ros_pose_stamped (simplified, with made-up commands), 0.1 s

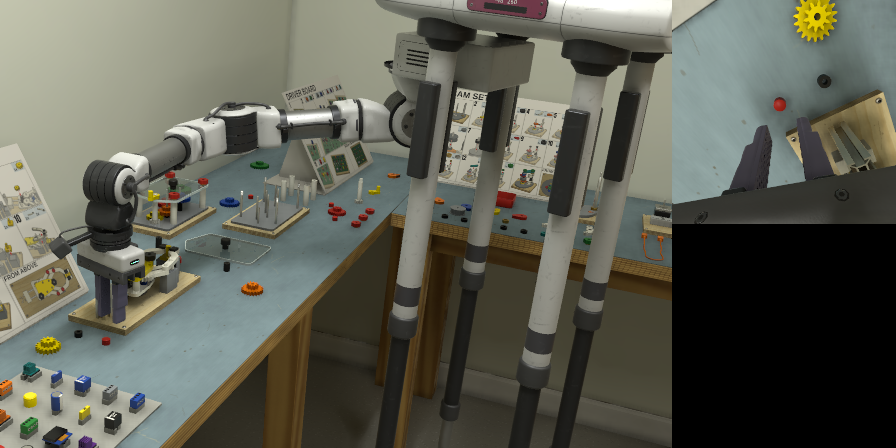R 419 621 54, 0 -1 -100, 100 0 0, 26. Base. Camera -516 1405 661, 51 -79 -34, -82 -57 9
pose: {position: {x: 0.4191, y: 0.6207, z: 0.0543}, orientation: {x: 0.707, y: 0.708, z: -0.002, w: 0.003}}
gripper: {position: 0.0260}
base: {forward: 0.0000, left: 0.0000, turn_left: 0.000}

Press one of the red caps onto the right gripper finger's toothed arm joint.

pose: {position: {x: 0.4195, y: 0.6204, z: 0.0548}, orientation: {x: 0.707, y: 0.708, z: -0.001, w: 0.002}}
base: {forward: -0.0002, left: 0.0000, turn_left: 0.000}
